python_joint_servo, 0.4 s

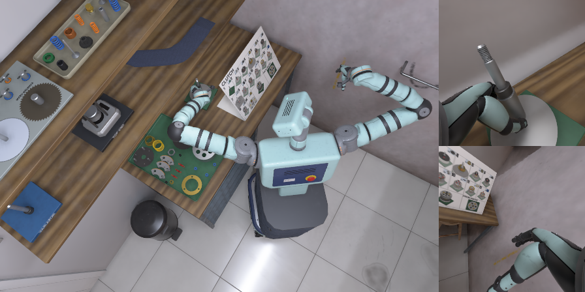R joints 84 103 -25 135 135 -108 95, 395 -266 1095, 0 0 -100, 100 0 0, 81, tips 13 -10 103, 18 89 104, 3 89 105. L joints 98 98 -106 112 53 -52 136, 571 428 863, 34 -23 -91, -68 -73 -7, 27, tips 16 -19 105, 20 -59 106, 6 -59 104. Torso joints 157. Base. Camera -341 274 2351, 35 5 -93, -9 -99 -8
right.servo_j([1.462, 1.805, -0.432, 2.353, 2.350, -1.892, 1.665])
right.gripper.move(0.081)
right.move_thumb(0.013, -0.010, 0.103)
right.move_index(0.018, 0.089, 0.104)
right.move_middle(0.003, 0.089, 0.105)
left.servo_j([1.713, 1.702, -1.846, 1.957, 0.932, -0.899, 2.371])
left.gripper.move(0.027)
left.move_thumb(0.016, -0.019, 0.105)
left.move_index(0.020, -0.059, 0.106)
left.move_middle(0.006, -0.059, 0.104)
torso.move(0.157)
base.move(0.000, 0.000, 0.000)

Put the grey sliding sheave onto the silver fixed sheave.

left.gripper.move(0.041)
left.move_thumb(0.014, -0.013, 0.105)
left.move_index(0.020, -0.066, 0.106)
left.move_middle(0.006, -0.066, 0.105)
